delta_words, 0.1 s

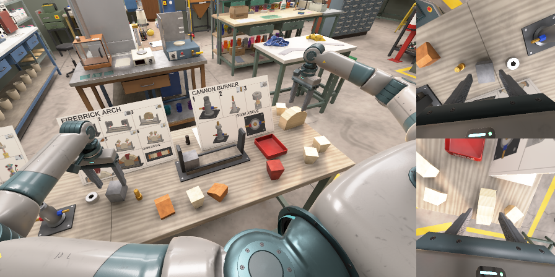R 449 559 856, 0 100 -1, -40 0 92, 78. L -396 608 424, 0 100 0, -100 0 -9, 80. Base. Camera 693, -3 68 74, 100 4 0

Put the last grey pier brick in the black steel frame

R right 0 L down 19 away 1 B500500500
